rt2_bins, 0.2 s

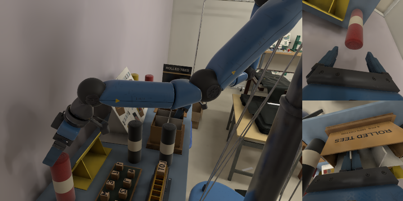R 389 20 108, 35 2 -94, -7 100 0, 6. L 669 535 221, 50 17 -85, -32 95 0, 86. Camera 291 915 626, 23 -87 -44, -96 -28 6

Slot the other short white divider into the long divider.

0 128 128 128 128 128 128 194 128 128 128 128 128 128 22
